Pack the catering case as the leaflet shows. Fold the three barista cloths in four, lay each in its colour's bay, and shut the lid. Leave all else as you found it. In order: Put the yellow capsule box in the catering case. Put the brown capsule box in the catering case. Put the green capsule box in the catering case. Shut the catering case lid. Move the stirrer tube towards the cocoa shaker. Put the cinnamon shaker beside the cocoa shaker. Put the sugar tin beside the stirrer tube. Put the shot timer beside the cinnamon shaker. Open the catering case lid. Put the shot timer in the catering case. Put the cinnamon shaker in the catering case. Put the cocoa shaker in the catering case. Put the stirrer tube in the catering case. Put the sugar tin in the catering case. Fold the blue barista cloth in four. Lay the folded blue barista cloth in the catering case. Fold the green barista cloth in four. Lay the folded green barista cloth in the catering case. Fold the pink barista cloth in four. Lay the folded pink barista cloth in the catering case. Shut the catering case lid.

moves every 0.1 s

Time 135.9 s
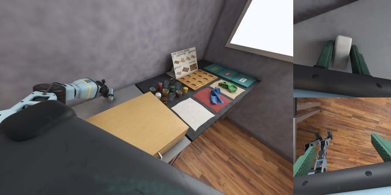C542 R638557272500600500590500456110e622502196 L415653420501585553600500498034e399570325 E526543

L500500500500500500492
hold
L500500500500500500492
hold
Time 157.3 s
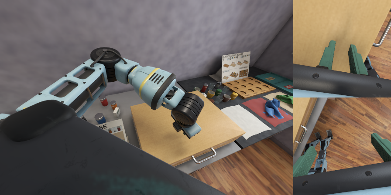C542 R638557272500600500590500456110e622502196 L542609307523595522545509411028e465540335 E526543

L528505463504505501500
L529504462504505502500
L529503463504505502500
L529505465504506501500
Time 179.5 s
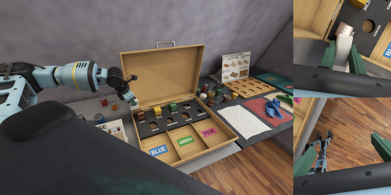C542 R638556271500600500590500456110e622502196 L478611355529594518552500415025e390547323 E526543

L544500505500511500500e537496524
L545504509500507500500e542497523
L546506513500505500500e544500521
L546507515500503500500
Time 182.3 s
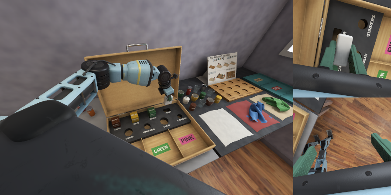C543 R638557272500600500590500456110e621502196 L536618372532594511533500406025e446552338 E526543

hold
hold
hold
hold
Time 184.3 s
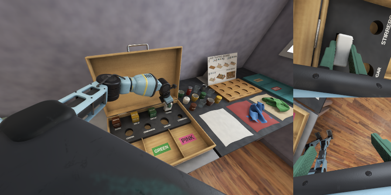C542 R638556272500600500590500456110e622502196 L540640376532594511533500405025e457566336 E526543

hold
L499501500501500498500
L499501500501500497500e493498502
L498503501501500497500
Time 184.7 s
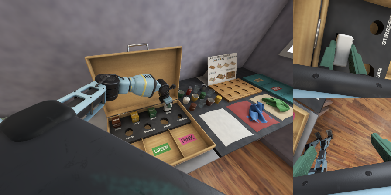C542 R638556272500600500590500456110e622502196 L539640376535593512533500405025e455566336 E526543

L499503501
L500504500
L500504500
L500505500
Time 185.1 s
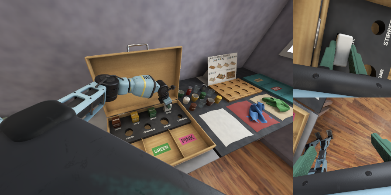C542 R638556271500600500590500456110e622502196 L539642376536593512533500405025e454567336 E526543

L500505500
L500505500
L500505500
L500505500
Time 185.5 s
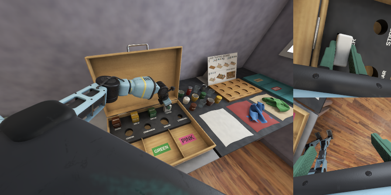C542 R638556271500600500590500456110e622502196 L539644376536593512533500405025e455568336 E526543

L500505500
L501505500
L501505500
L500504500
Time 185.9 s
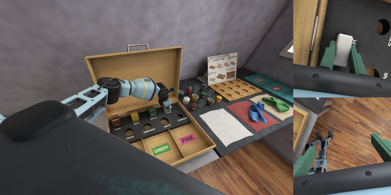C542 R638556271500600500590500456110e622502196 L539647376536593512533500405025e456569335 E526543

L500504500
L500505500
L500505500
L500505500
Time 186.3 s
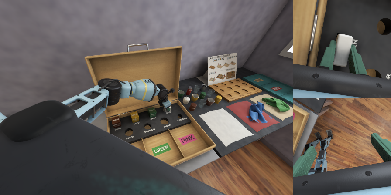C542 R638556271500600500590500456110e622502196 L539649376536593512533500405025e456571334 E526543

L499505500
hold
L500500500
hold
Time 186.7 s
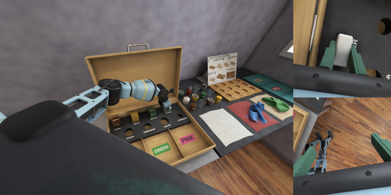C542 R638557272500600500590500456110e622502196 L539649376536593512533500405025e457571334 E526543

hold
hold
hold
hold
L500500500500500500515
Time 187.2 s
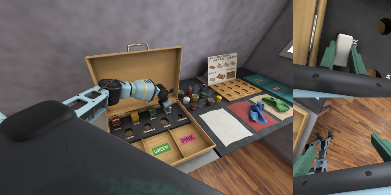C542 R638556271500600500590500456110e622502196 L539649376536593512533500405025e456571334 E526543

L500500500500500500510
hold
hold
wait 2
L492481496
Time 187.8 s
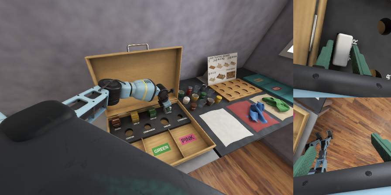C542 R638556271500600500590500456110e622502196 L539649376536593512533500405035e456571334 E526543

L483461491500500500508
L479453489
L478457485500500500509e465472507
L477461482e465473504
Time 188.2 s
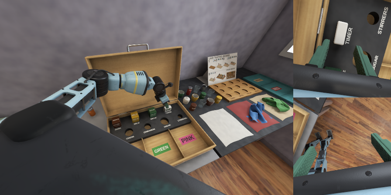C542 R638556271500600500590500456110e622502196 L531631371536592513533501406050e442560339 E526543

L474464481499499500500e464476501
L467472481498494502500
L460480482497488503504
L455484482496485504500
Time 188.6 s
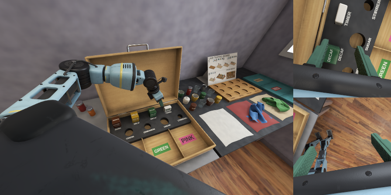C542 R638556272500600500590500456110e622502196 L517618364533593515541500409054e426551338 E526543

L452486481496485504500
L451489481497485505500
L450490482497484505505e462490487
L450490483496484504500e462490484
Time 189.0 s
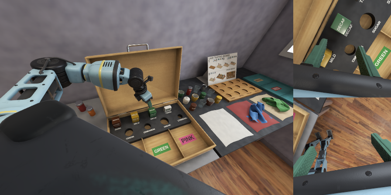C542 R638556271500600500590500456110e622502196 L496613356523596517561499421059e408547333 E526543

L450490484496485504500
L450489485496485505500
L449491485496484505503
L450493487497484503500
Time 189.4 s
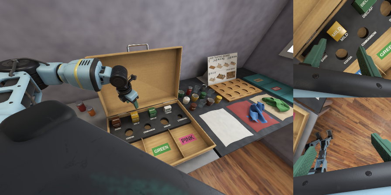C542 R638556271500600500590500456110e622502196 L477609350515597517576500435062e392545324 E526543

L450496489498484502500
L450498491498484501500
L450498491498485501503
L449498491499485501500
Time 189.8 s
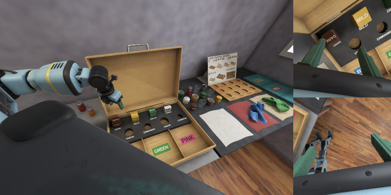C542 R638556271500600500590500456110e622502196 L452607345508598517591500458065e376547309 E526543

L449498491499484501500
L449498491498484501500
L450498492498484501503
L450499494499484501500e482509458
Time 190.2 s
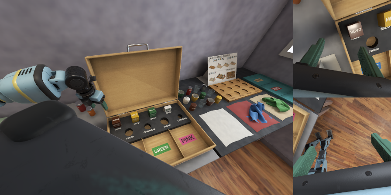C542 R638556271500600500590500456110e622502196 L430606341503599516598500481068e364550290 E526543

L452501498499485501500e486510463
L456506508499485500500
L461511519500485500500
L464519526499485501500
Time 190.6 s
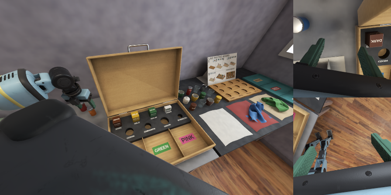C542 R639557273500600500590500456110e623502198 L411609346500599515600500504068e360553280 E526543

L466519532500485501505
L466520533500485501500
L466523532501486500500e505501515
L472526530501488500497e506501517
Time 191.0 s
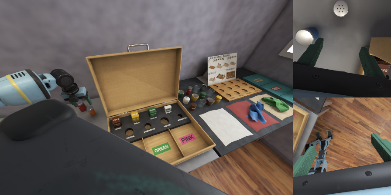C542 R639557272500600500590500456110e622502197 L397617357496599514597500524073e361552284 E526543

L479530529501491500500e509499522
L489536527
L496539523500499501500
L500523515
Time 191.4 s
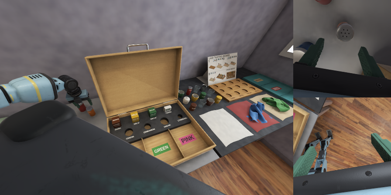C542 R638556271500600500590500456110e622502196 L389631368495599514594500534070e366551295 E526543

L501508505501500500500
hold
hold
R500500500
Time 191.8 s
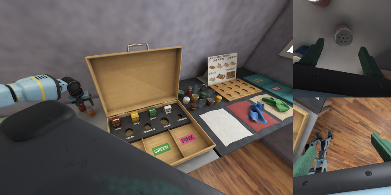C542 R638556272500600500590500456110e622502196 L389635371494599514594500535070e367551296 E526543

hold
hold
L501500500
hold
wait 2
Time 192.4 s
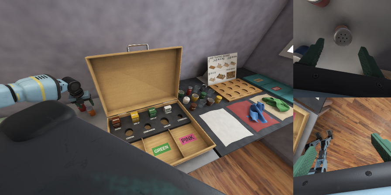C542 R638556272500600500590500456110e622502196 L389635371494599514594500534070e367551296 E526543

L500511503500500500503
L499522506
L498527506499500499495
L498527505499501499493
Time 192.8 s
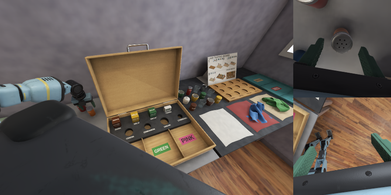C542 R638556272500600500590500456110e622502196 L389642373494599514594500534070e370552301 E526543

L498526505
L499524504501500500500
L499515502
hold
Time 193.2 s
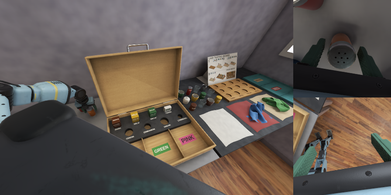C542 R638556272500600500590500456110e622502196 L388653374495599514594500534066e373554306 E526543

hold
hold
hold
L500500500500500500460
L500500500500500500460
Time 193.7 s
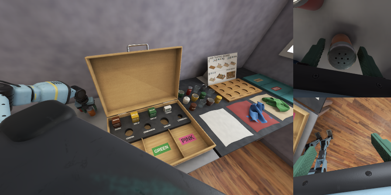C542 R638556272500600500590500456110e622502196 L388653374495599514594500534064e373554306 E526543

L500500500500500500460
L500500500500500500460
L500500500500500500490
L500500500500500500490
L500500500500500500490
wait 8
L500478498
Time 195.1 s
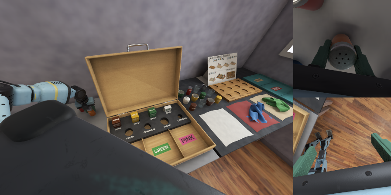C542 R638556272500600500590500456110e622502196 L388653374495599514594500534044e373554306 E526543

L500457496
L501451492
L503455488499502500500
L506459481499505501500
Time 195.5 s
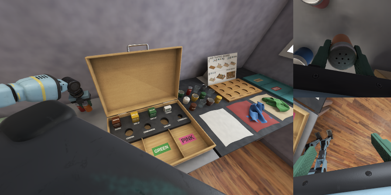C542 R638556272500600500590500456110e622502196 L389636372495599514594500533044e367551296 E526543

L510463473500508501500e484503468
L511465467500509500500e486506466
L513467466499510500500e489506469
L518471468500510500500
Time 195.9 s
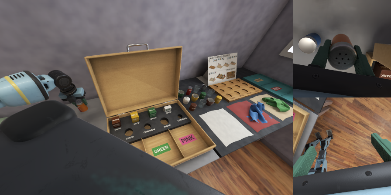C542 R638556271500600500590500456110e622502196 L393617358497599515598500520044e360553281 E526543

L524476471499511500500
L533480474499513500500
L540485476499514500500
L543488478500514500500
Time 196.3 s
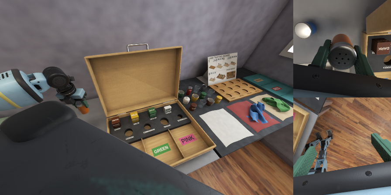C542 R638556271500600500590500456110e622502195 L404609346498599515600501504044e359552277 E526543

L544489480500514499500e503500512
L545492484499513499500e506499521
L546497490499513500500e510495530
L547504494499512500500e515493538
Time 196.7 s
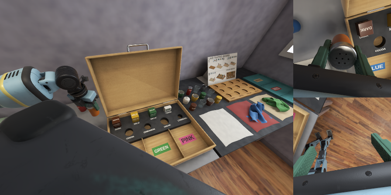C542 R638556272500600500590500456110e622502196 L424605340502599515599501484044e362551287 E526543

L549507498500512499500e519492541
L550507500501512499500e524491543
L549510499500512500500e529492544
L548510500499512500500e532493543
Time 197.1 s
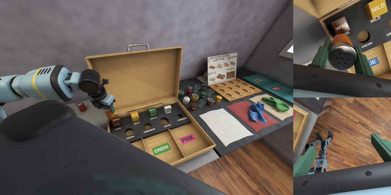C542 R638557272500600500590500456110e622502197 L448609339504599514593501464044e373548306 E526543

L548509501500512499500e535494540
L547508500500512499500
L548507500500512500500
L549509500500511500500
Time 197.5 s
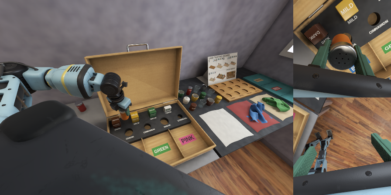C542 R638556271500600500590500456110e622502196 L469613338507599513585501447044e390546322 E526543

L549512500500510499500
L546516502500506499500
L542522503e544506520
L537528505
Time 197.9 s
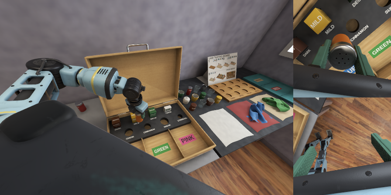C542 R638556271500600500590500456110e622502196 L487619338508599511579500439044e410548334 E526543

L532532505
L520539503
L509540501
L502526500
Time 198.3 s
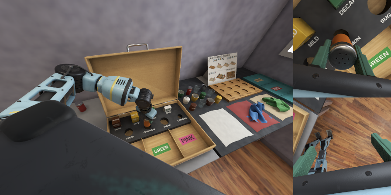C542 R638556271500600500590500456110e622502196 L499637340509599511580500439044e422556337 E526543

hold
L499500500
hold
hold
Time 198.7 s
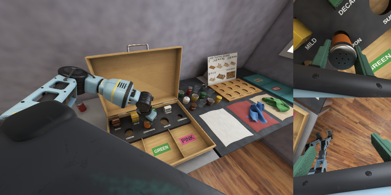C542 R638556271500600500590500456110e622502196 L500639340509599512580500439044e422558337 E526543

L500502502
L500503503
L501504502
L501504501
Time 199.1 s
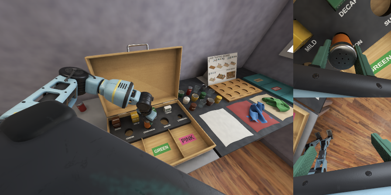C542 R638556271500600500590500456110e622502196 L500640341509599512580500439044e423558337 E526543

L500504501
L499505500
L499505499e502499500
L500505500
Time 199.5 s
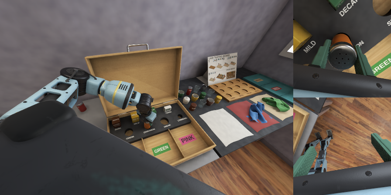C542 R638556272500600500590500456110e622502196 L500643341509599512580500439044e423559337 E526543

L501504501
L500506499
L500506500
L500505500
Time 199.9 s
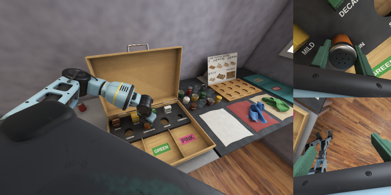C542 R638556272500600500590500456110e622502196 L500645341509599512580500439044e424560337 E526543

L500505500
L500505500
L500505499
L500505499
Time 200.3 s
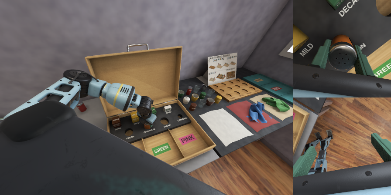C542 R638556272500600500590500456110e622502196 L500647341509599512580500439044e424562337 E526543

L499505500
L499504501
L500504501
L500505500
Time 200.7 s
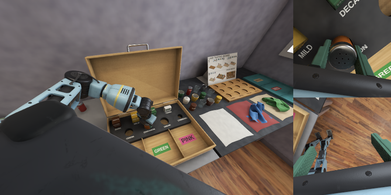C542 R638556272500600500590500456110e622502196 L500650341509599512580500439044e425563337 E526543

L500505500
L500500500
hold
hold
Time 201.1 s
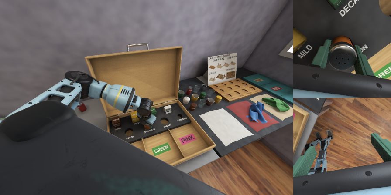C542 R638556272500600500590500456110e622502196 L500650341509599512580500439044e425563337 E526543

hold
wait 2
L500500500500500500514
L500500500501500500511
hold
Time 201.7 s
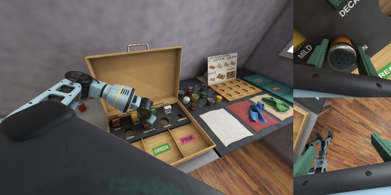C542 R638556272500600500590500456110e622502196 L500650341509599512580500439054e425563337 E526543

hold
hold
hold
L498479498
L496459496500500500506
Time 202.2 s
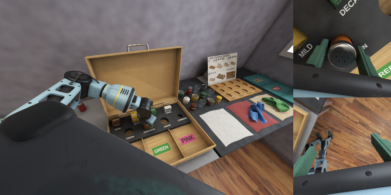C542 R638556272500600500590500456110e622502196 L499646340509599512580500439055e423562336 E526543

L491452496
L486455496499500501505e481475497
L483457498e478475495
L479460501e473479492
